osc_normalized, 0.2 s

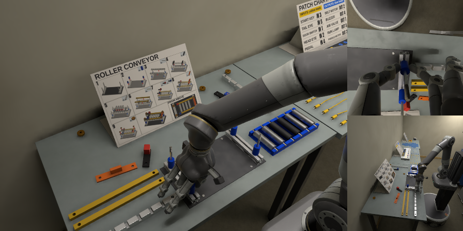R 387 220 869, 4 8 -100, -5 100 7, 19, tips 0 -23 175, 30 108 170, 0 19 178, -30 95 177. Base. Camera -20 523 1635, 64 -38 -67, -52 -85 -1

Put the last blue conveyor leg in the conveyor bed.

[0.000, 0.000, 0.000, 0.000, 0.000, 0.000, 0.69, 0.000, -0.025, 0.004, 0.000, 0.000, 0.000, 0.000, 0.027, 0.005, 0.000, 0.000, 0.000, 0.000, 0.000, 0.000]
